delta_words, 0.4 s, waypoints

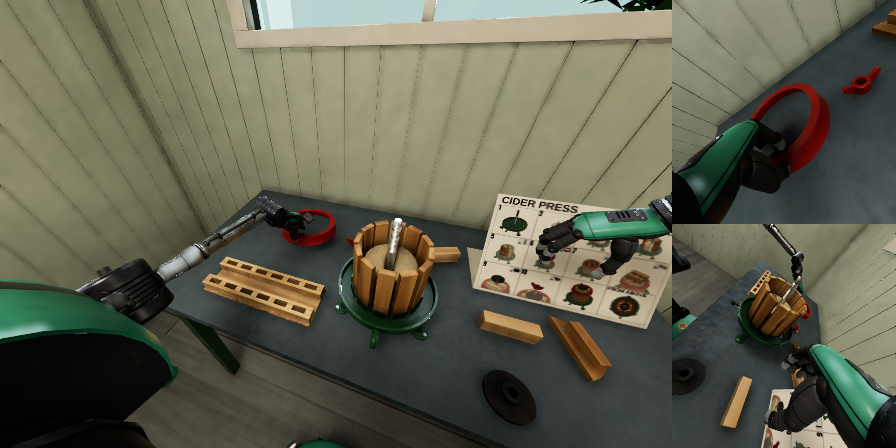R 455 360 298, 0 100 0, -86 0 51, 65, tips 15 6 124, 21 87 126, 4 87 126, -13 87 122, -27 89 109. L -150 546 593, -1 100 -1, -22 -1 -98, 0, tips 10 -40 122, 24 -56 124, 1 -55 123, -10 -43 56, -22 -42 51. Base. Camera 631, -2 63 78, 100 3 0

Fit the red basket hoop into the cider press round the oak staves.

R near 1 close 1t500500500m500500500r500501500l500500500 L left 1 up 4 tipaway 1 close 1t514467482i496521490m504515492r500500500l501500500
